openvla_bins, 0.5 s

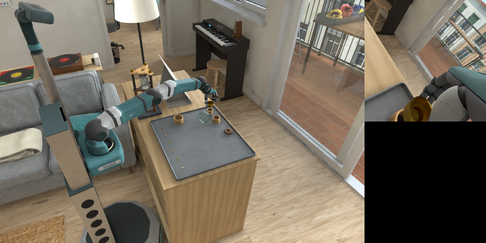R 197 -134 1772, 3 79 61, 76 -42 49, 44, tips 15 12 124, 21 71 125, 4 71 125. Base. Camera 1094, -4 -79 -62

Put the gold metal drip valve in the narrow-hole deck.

128 123 124 128 128 128 79 128 128 128 128 128 128 128 128 128 128 128 128
